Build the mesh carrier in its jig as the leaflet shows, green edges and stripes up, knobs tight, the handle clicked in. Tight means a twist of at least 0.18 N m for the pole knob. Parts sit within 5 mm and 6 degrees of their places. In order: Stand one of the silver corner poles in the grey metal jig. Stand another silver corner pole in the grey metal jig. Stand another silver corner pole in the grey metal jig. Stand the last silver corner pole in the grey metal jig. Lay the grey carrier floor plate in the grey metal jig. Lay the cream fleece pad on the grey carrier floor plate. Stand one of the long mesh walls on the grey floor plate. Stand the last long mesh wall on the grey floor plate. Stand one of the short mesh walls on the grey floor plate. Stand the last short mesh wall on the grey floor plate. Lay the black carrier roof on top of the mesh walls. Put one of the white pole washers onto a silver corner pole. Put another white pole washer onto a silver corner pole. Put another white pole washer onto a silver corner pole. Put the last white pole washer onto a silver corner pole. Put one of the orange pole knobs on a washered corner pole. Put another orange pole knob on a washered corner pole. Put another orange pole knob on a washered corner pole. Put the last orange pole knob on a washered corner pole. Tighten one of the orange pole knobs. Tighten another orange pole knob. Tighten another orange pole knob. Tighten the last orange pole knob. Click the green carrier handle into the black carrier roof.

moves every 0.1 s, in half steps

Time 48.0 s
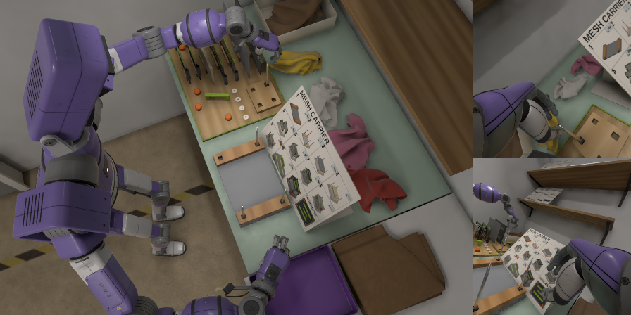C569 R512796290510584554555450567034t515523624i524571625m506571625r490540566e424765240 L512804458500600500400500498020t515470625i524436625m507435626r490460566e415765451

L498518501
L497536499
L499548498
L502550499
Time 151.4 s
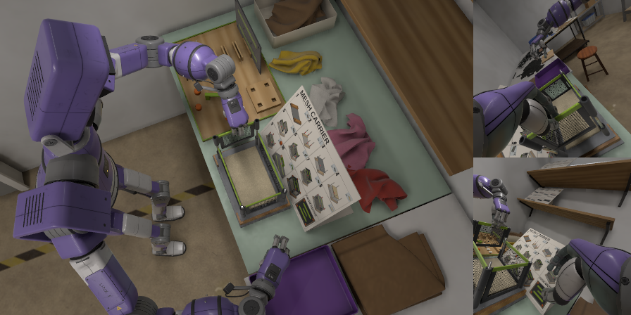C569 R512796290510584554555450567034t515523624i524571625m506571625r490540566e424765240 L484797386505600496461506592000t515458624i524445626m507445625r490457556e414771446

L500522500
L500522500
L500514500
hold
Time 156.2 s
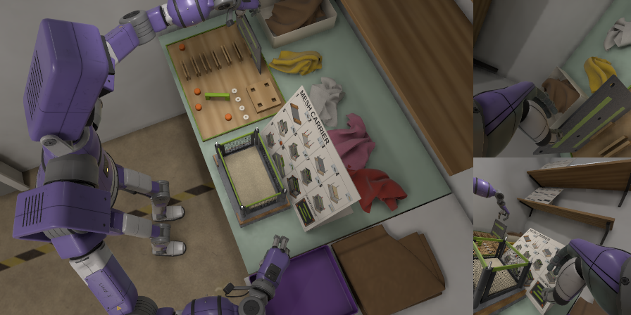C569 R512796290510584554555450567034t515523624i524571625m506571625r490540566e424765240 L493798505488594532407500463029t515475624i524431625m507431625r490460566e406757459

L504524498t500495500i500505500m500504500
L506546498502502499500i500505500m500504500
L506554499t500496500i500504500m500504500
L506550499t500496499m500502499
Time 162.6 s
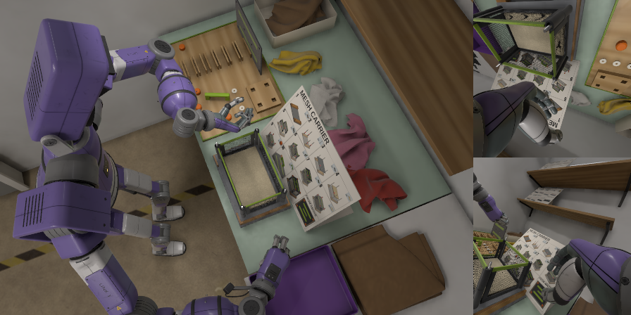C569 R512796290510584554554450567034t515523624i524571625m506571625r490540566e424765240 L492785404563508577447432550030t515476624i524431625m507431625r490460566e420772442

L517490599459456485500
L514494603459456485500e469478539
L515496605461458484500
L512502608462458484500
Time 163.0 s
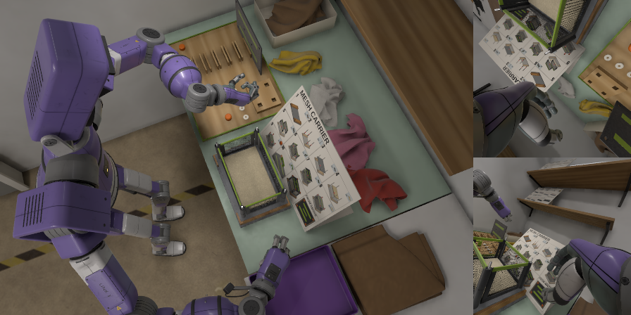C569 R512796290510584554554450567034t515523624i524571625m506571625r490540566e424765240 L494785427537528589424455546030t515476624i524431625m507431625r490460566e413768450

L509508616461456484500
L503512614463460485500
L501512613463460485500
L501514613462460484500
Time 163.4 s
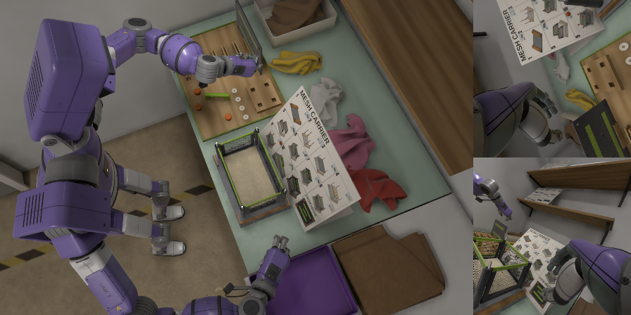C569 R512796290510584554554450567034t515523624i524571625m506571625r490540566e424765240 L494788452513551585408475529030t515476624i524431625m507431625r490460566e405763457

L503514612462460484500
L505514611461458486500
L505516611461458486500e490482513
L505518613461458484500
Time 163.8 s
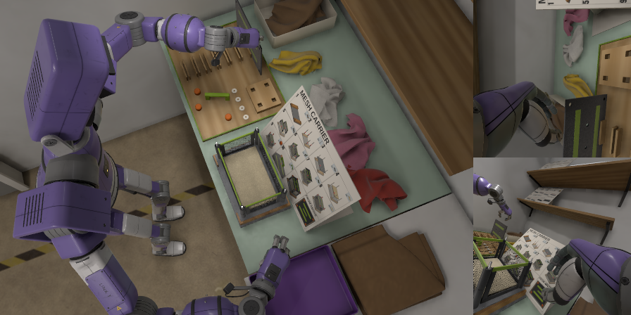C569 R512796290510584554555450567034t515523624i524571625m506571625r490540566e424765240 L494793476495573568400491503030t515476624i524431625m507431625r490460566e400759460

L503518612460456483500
L502520610460454483500
L504520605461456484500
L505518587468466486500
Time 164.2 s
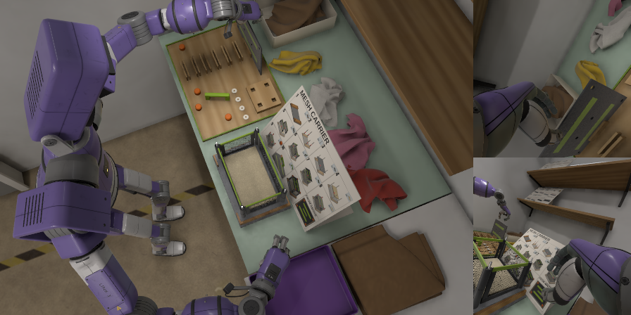C569 R512796290510584554555450567034t515523624i524571625m506571625r490540566e424765240 L495797498487591539404499471030t515476624i524431625m507431625r490460566e404758460

L503512562478476490500
L501506532489488494500
hold
hold
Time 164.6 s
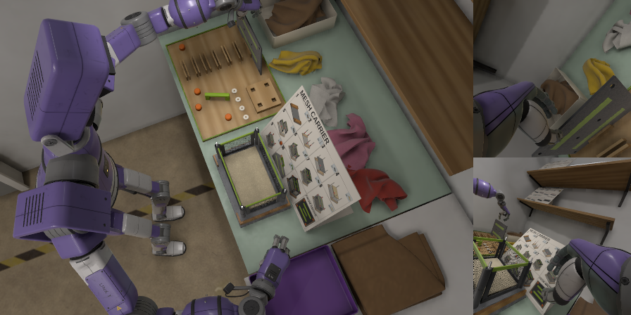C569 R512796290510584554554450567034t515523624i524571625m506571625r490540566e424765240 L495799504488594531407500464030t515476624i524431625m507431625r490460566e407758459

hold
L500526500503500501500t500497500i500503500m500503500
L500550500t500495500i500505500m500505500
L501556497i500505500m500506500
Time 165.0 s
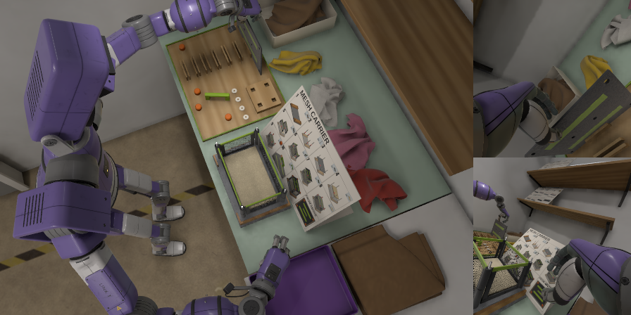C569 R512796290510584554555450567034t515523624i524571625m506571625r490540566e424765240 L495806504488594532407500464024t515473624i524434625m507434626r490460566e407760458

L502544499502500499500t500496500i500505500m500506500
L499528498t500496500i500505500m500506500
Li500505500m500506500
L500500500t500496500i500505500m500506500
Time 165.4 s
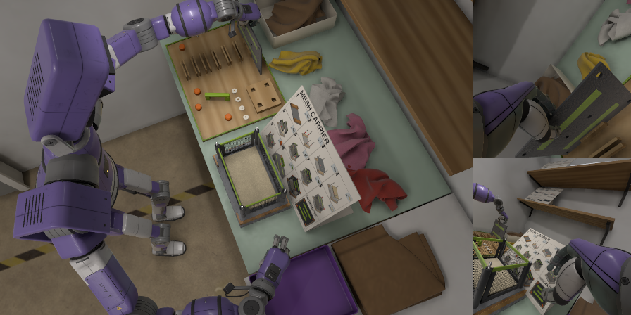C569 R512796290510584554554450567034t515523624i524571625m506571625r490540566e424765240 L495810504488594532407501464013t515468624i524440626m507442626r490460566e407762456

Lt500496500i500505500m500506500
Lt500496500i500505500m500506500
Lt500496500i500506500m500505500
L500500500t499496500i500506500
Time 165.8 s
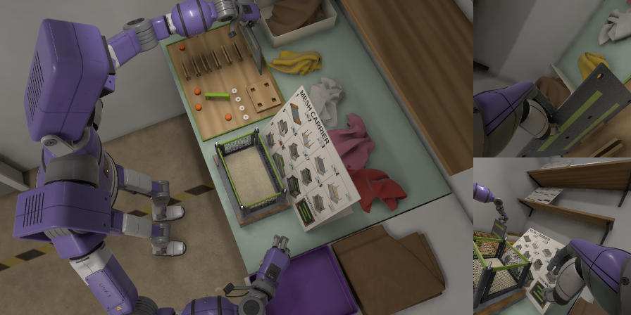C569 R512796290510584554555450567034t515523624i524571625m506571625r490540566e424765240 L495810504488594533407501464004t515465625i524446626m507447626r490460566e408762456

Lt500492497i499504498m499505497
Lt502476489i497510494m498512492r500500498
Lt505462479i495517490m498519487r500500497
L500496500t506459476i495519490m499521487
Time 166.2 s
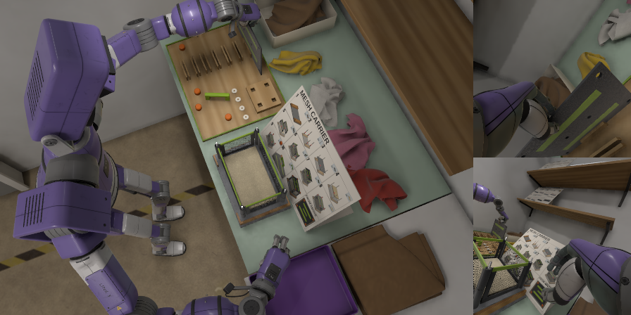C569 R512796290510584554555450567034t515523624i524571625m506571625r490540566e424765240 L495811504488594532407501464000t515462623i524448624m505448625r490460564e408762456

L500490500m500521487r500500497
L499476498r500500497
L499468498
L498476501i494518490r500500497
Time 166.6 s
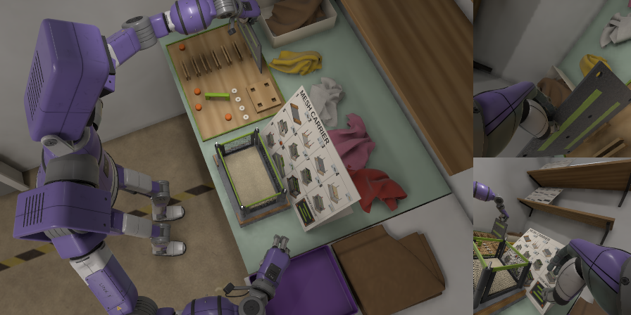C569 R512796290510584554554450567034t515523624i524571625m506571625r490540566e424765240 L495806504488594533407501464000t515462623i525448624m506448625r490460561e407761457

hold
Lr500499497
hold
L500496500
L499476498501500502500t506461477i496519490m498521486r500499499
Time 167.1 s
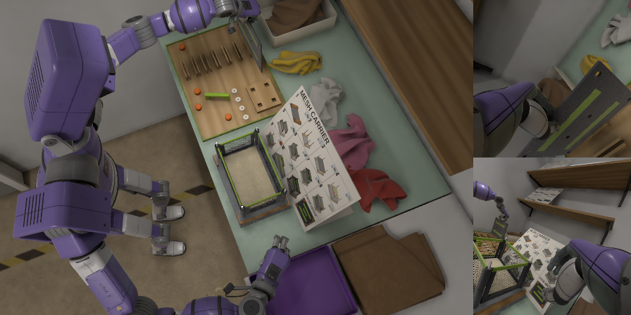C569 R512796290510584554555450567034t515523624i524571625m506571625r490540566e424765240 L495805504488594533407501464000t515462623i523448624m506448625r490459557e407761458

L500456489503502503500
L499452461513514505500
L497464432524526511500r500499499
L497476412532534514500
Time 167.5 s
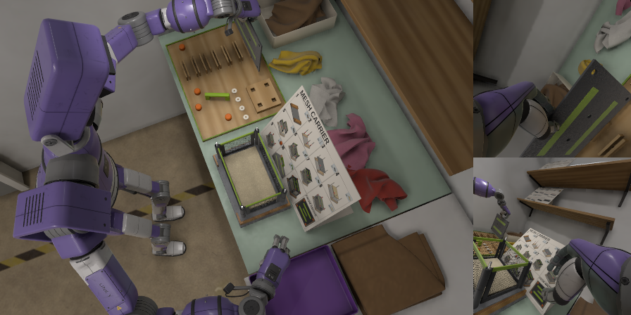C569 R512796290510584554554450567034t515523624i524571625m506571625r490540566e424765240 L494796496488589543404500473000t515462623i523448625m506449625r490458557e403759460

L497482403534538514500
L498486399535540515500
L498486399536540517500
L499486398535538515500
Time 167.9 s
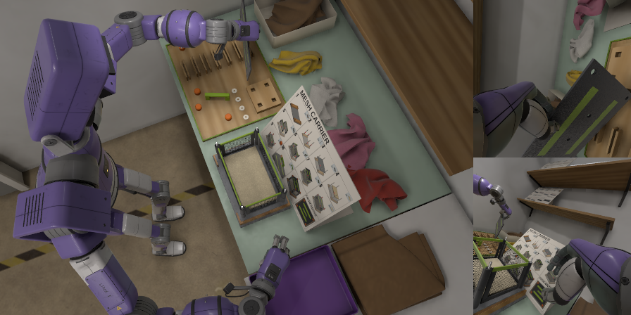C569 R512796290510584554554450567034t515523624i524571625m506571625r490540566e424765240 L494792476495573568400492501000t515462623i523448625m506449625r490457556e400759460

L502486394535538515500
L502484394535538515500
L500482395535538515500
L497484397534538514500
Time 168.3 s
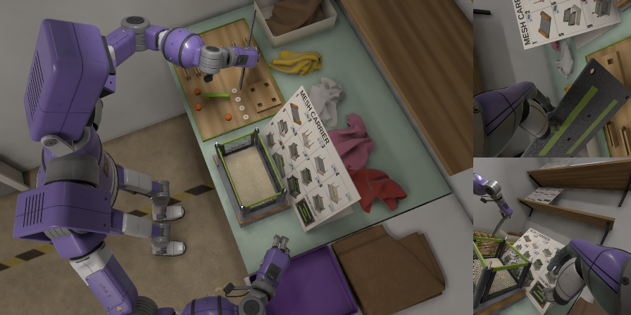C569 R512796290510584554555450567034t515523624i524571625m506571625r490540566e424765240 L495788454511553584406478526000t515462623i523448625m506449625r490457556e405762457

L495486398534538514500e531512480
L495488398535538515500e535514476
L495492398535538515500e537518471
L493498398537538515500e536520467
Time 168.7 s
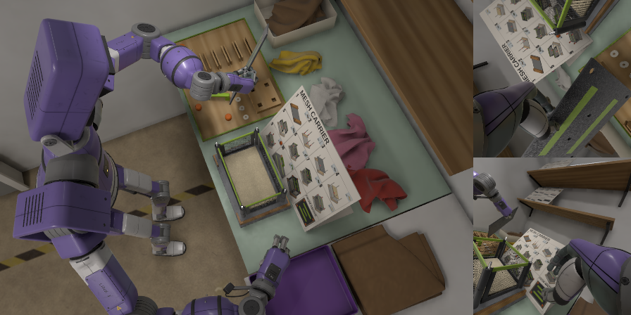C569 R512796290510584554555450567034t515523624i524571625m506571625r490540566e424765240 L495784431532532589420459543000t516462623i523448625m506449625r490457556e412766452

L491500404536538513500
L488504403535538515500
L486508408535536515500
L485510410536538513500
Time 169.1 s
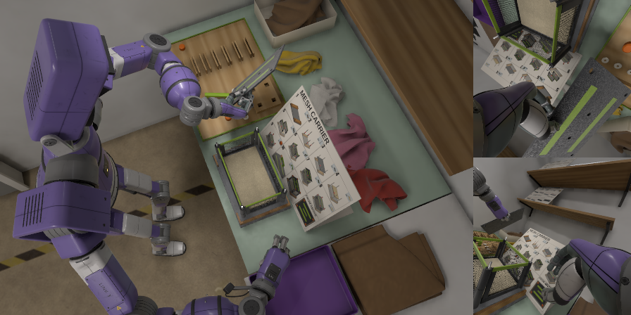C569 R512796290510584554555450567034t515523624i524571625m506571625r490540566e424765240 L493784410554513583439438550000t516462623i523448625m506449625r490457556e419770444

L485514415536538513500
L482516418534538514500t504461477i496519490
L480518417536538513500
L477520423536536513500
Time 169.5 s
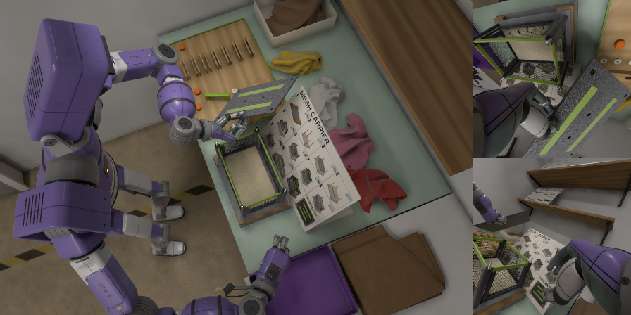C569 R512796290510584554555450567034t515523624i524571625m506571625r490540566e424765240 L490787391575499566460421545000t516462623i524448625m506449625r490457556e424773437

L476524423536538513500e524504470
L475526428536538513500
L474526429536538513500
L471524428536538513500
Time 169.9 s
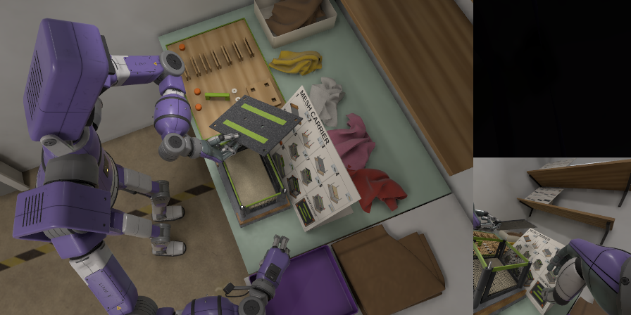C569 R512796290510584554555450567034t515523624i524571625m506571625r490540566e424765240 L485792374591493540479407530000t516462623i524448625m506449625r490457556e428775430

L471522428536538513500
L474522429536538513500
L475524432533536512500
L480520443528530510500
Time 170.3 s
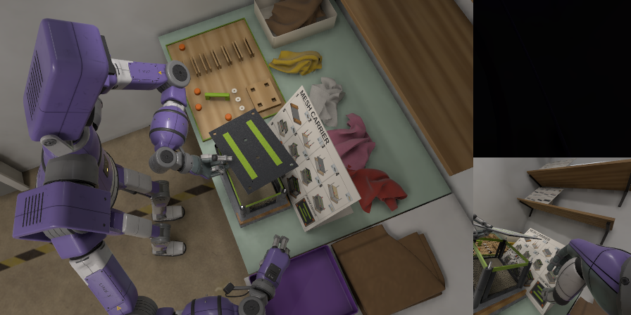C569 R512796290510584554555450567034t515523624i524571625m506571625r490540566e424765240 L479798357599495510494400507000t516462623i524448625m506449625r490457556e433776422

L484512459523522508500
L491506480512512503500
L498502494503504501500
hold
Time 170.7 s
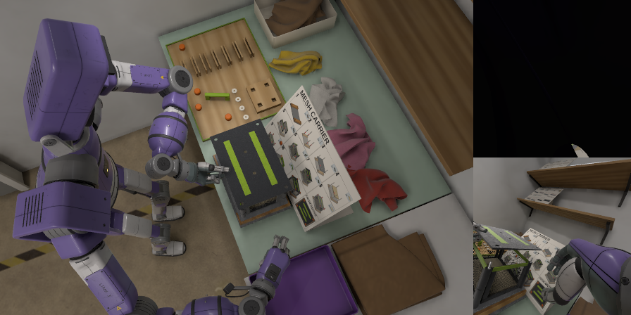C569 R512796290510584554555450567034t515523624i524571625m506571625r490540566e424765240 L477800351600498499498400497000t516462623i524448625m506449625r490457556e435776418

hold
L500510500502500504500
L501518502504500509500
L501520502502500510500
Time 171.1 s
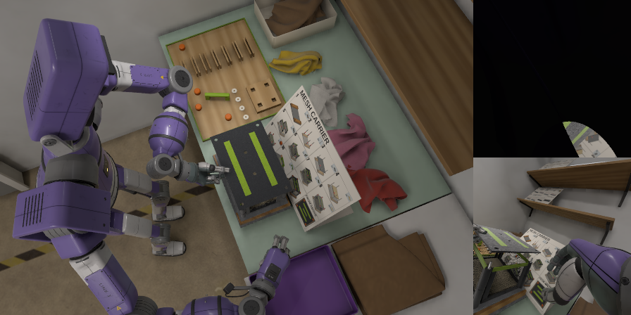C569 R512796290510584554555450567034t515523624i524571625m506571625r490540566e424765240 L477802351600501499501400496000t516462623i524448625m506449625r490457556e435776418

L501516502501500508500
hold
hold
L500500500
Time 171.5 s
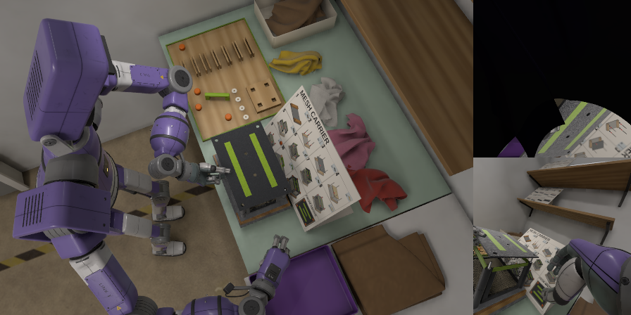C569 R512796290510584554555450567034t515523624i524571625m506571625r490540566e424765240 L477804351600505499505400495000t516462623i524448625m506449625r490457556e435776419

hold
hold
L500502500501500497500
L498506501
L498508501
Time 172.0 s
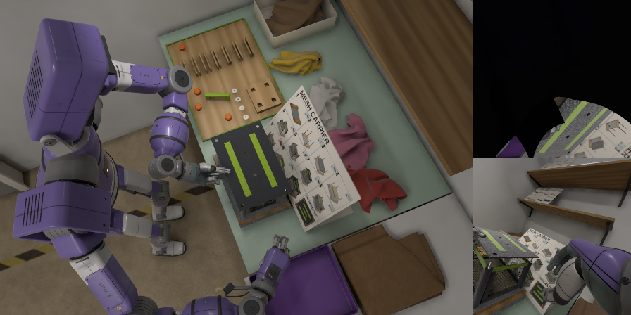C569 R512796290510584554555450567034t515523624i524571625m506571625r490540566e424765240 L477805351600504499504400495000t516462623i524448625m506449625r490457556e434776419

L500506500502500499500
L500506500
L500506500
L500508500
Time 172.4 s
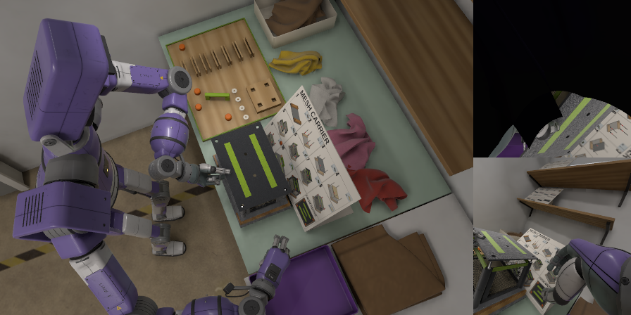C569 R512796290510584554555450567034t515523624i524571625m506571625r490540566e424765240 L477806351600504499504400494000t516462623i524448625m506449625r490457556e434777418

L500510500
L500514500
L500516500
L500514500
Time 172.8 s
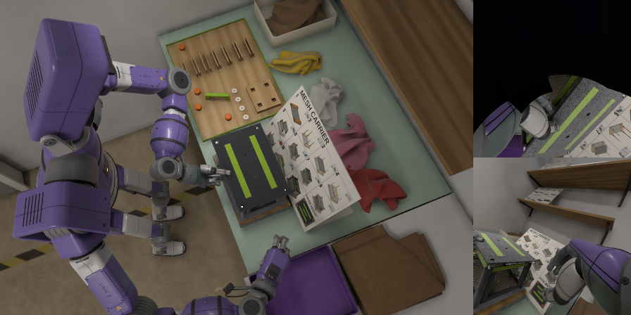C569 R512796290510584554555450567034t515523624i524571625m506571625r490540566e424765240 L477809351600504499504400494000t516462623i524448625m506449625r490457556e433777418

L500510500
hold
L500502500
hold
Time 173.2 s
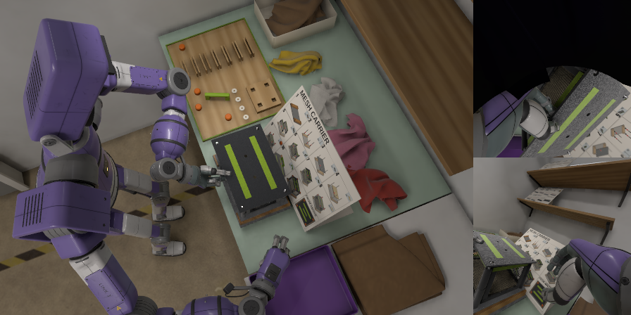C569 R512796290510584554554450567034t515523624i524571625m506571625r490540566e424765240 L477810351600504499504400494000t516462623i524448624m506449625r490457556e433778418

hold
Lt502469485i496513494m499516491
L500498500t500489496i499505498m500506497
L498498501t500501500i501500500m500499500
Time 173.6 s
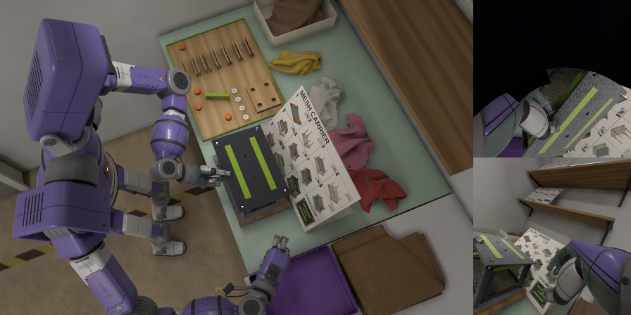C569 R512796290510584554555450567034t515523624i524571625m506571625r490540566e424765240 L477810351600504499504400494000t516463624i523447625m506449625r490457556e433778418

L497498499t500501500i501499500
L489498496t500501500i500498500m500498500
L480498493t500501500i500497500m500497500
L476506491t500503499i500496499m500496499
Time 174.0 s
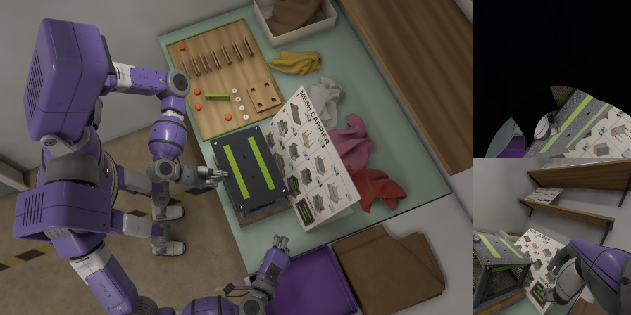C569 R512796290510584554554450567034t515523624i524571625m506571625r490540566e424765240 L474810350600504499504400494005t516465624i524444625m506446625r490457556e432778418

L476514491i500496499
L476518491t500501500i500498500m500498500
L475522493e494510492
L484522498
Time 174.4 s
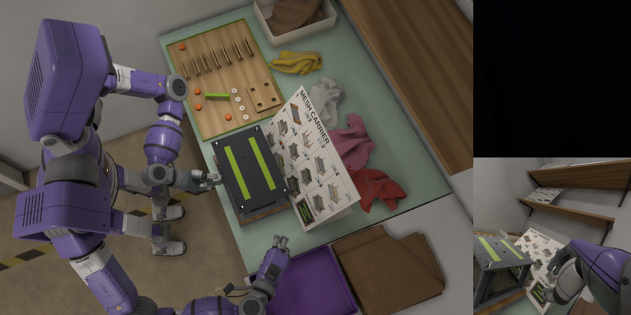C569 R512796290510584554555450567034t515523624i524571625m506571625r490540566e424765240 L470814348600504499504400494010t516467624i524441625m506443625r490457556e430781415

L496520502m500497500r500502505
L506512504t499500500i499499500r500501505
L511504504r500501506
L511500504r500501505
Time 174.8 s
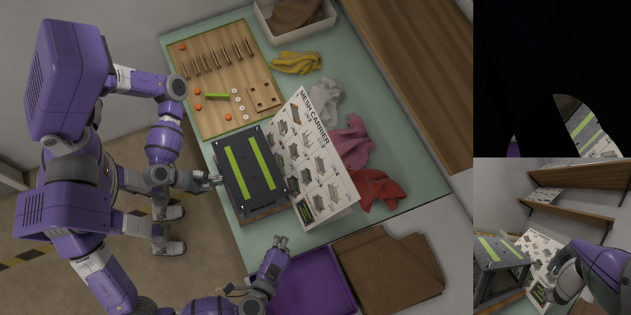C569 R512796290510584554554450567034t515523624i524571625m506571625r490540566e424765240 L470816349600504499504400494012t515467624i524441625m506440625r490459562e430781416

Lt500500501i500499501r500501505
L495500498
L484500494
L476500491
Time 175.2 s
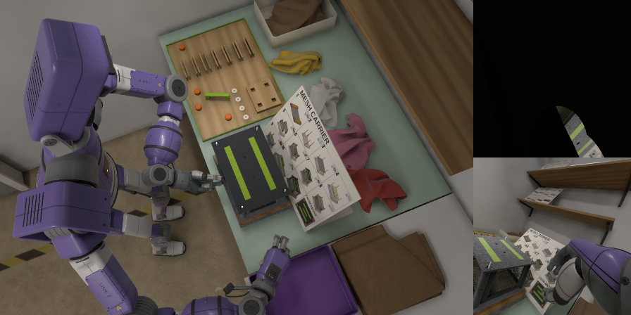C569 R512796290510584554555450567034t515523624i524571625m506571625r490540566e424765240 L469816348600504499504400494012t515467625i524440626m506440625r490459566e430782415

L476500489
L483500492
hold
hold
hold
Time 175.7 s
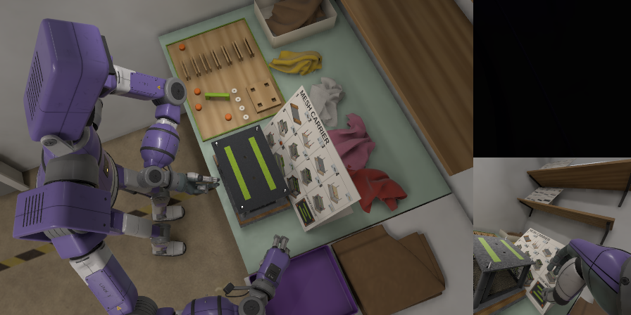C569 R512796290510584554554450567034t515523624i524571625m506571625r490540566e424765240 L466816347600504499504400494012t515467625i524440626m506440625r490459566e429783414

Lt500501500i500498500
Lt499510502i499486503m499506496
Lt499526502i497471502m499517476
Lt500538500i494462499m500515461
Lt501536496i495468495m501508459
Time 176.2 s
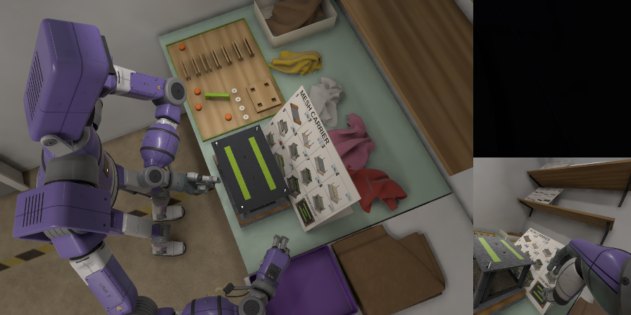C569 R512796290510584554554450567034t515523624i524571625m506571625r490540566e424765240 L466816347600504499504400494040t514489627i521413628m505456602r490459566e429783414

Lt501523496i494482495m501501475
Lm501501489
Lm500500495
hold
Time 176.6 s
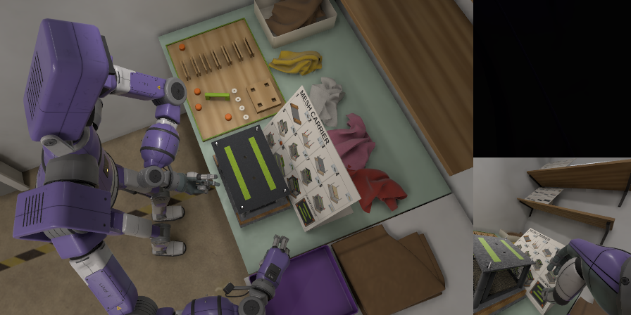C569 R512796290510584554554450567034t515523624i524571625m506571625r490540566e424765240 L466816347600504499504400494069t515512623i515399625m506457576r490459566e429783414

hold
L491508519488484498500t500495501i500504500
L479514542477468497500t500489501i500510500
L470520561467454495500t500485501i500509500
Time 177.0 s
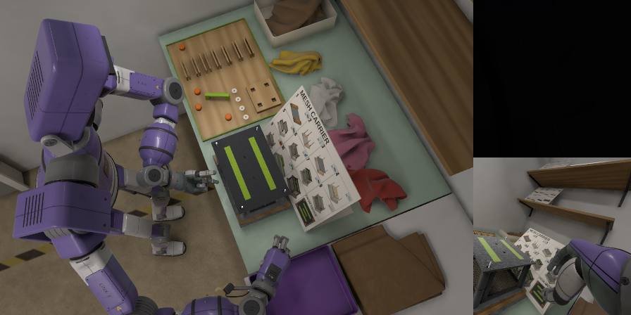C569 R512796290510584554555450567034t515523624i524571625m506571625r490540566e424765240 L464818350600503507503400500065t515510624i515403626m506456574r490459566e425785416

L466524572463444494500t500487497
L467524575460442493500t500489492i500506491
L470522576460440493500t500487483i500510484
L468522577460440493500i501511483e449506537
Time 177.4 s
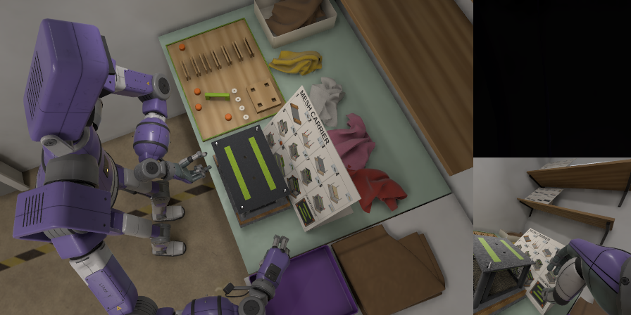C569 R512796290510584554554450567034t515523624i524571625m506571625r490540566e424765240 L456823370586508550491405531039t516490617i515417618m506456574r490459566e412789423

L468522577460442493500t501489489i501510489
L473520579460442493500t501489496i501510496
L481516578460442493500t500497500i500501500
L493512579458442494500t501490498i502509497m500500498r500500498
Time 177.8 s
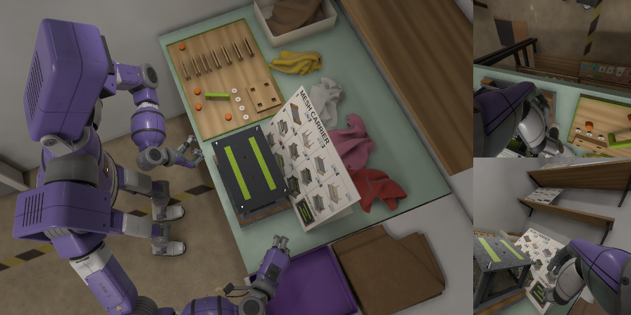C569 R512796290510584554554450567034t515523624i524571625m506571625r490540566e424765240 L449828388558524578468419549021t517478607i517428608m506456574r490459566e401788432

L508508579458442494500t500499500i500504500m500501500r500501500
L527500582458442494500m500500501r500500501
L542496582456444493500t500501500m500500501e489458555
L552492584456444493500t500495498i501507497m500500499r500500499
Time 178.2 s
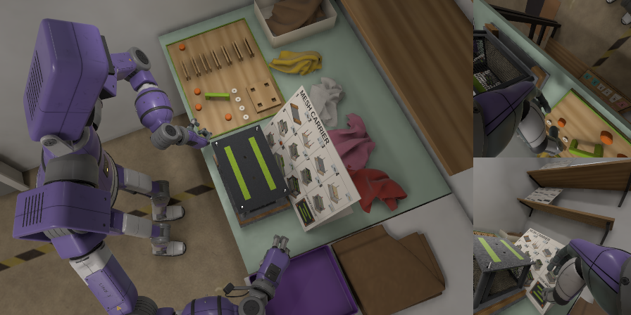C569 R512796290510584554554450567034t515523624i524571625m506571625r490540566e424765240 L453830406524550584442438553017t517476606i517432608m506457574r490460566e396781444

L557492587457444492500t501500500i500499500m500499500r500501500
L559492586455444491500t500500501i500499500m500500501r500501500
L557494587455446491500t500502501m500500501r500500501
L557496587456448493500
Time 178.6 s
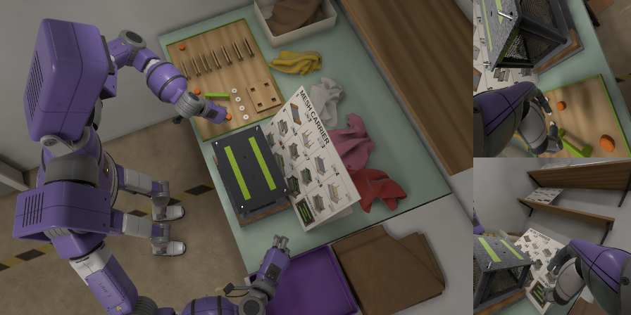C569 R512796290510584554555450567034t515523624i524571625m506571625r490540566e424765240 L464829424495575566419458540015t517475606i517432607m506456575r490460566e394772453

L556502589453448492500
L552510591451458486500
L546522591447468484500
L535542585446482480500
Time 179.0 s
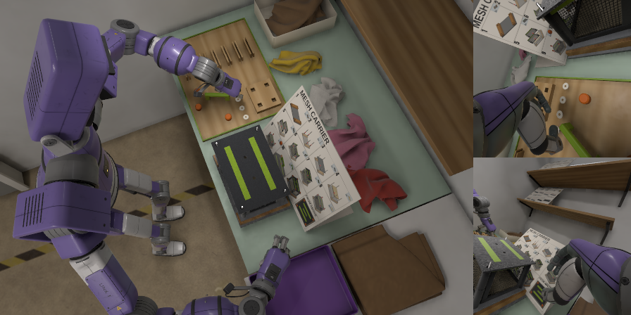C569 R512796290510584554554450567034t515523624i524571625m506571625r490540566e424765240 L475832442485594530405477523016t517475606i517432607m506457575r490460566e391765458

L525556578448494475500
L515554559462498477500e485516491
L506546539478500484500
L501528513492502491500
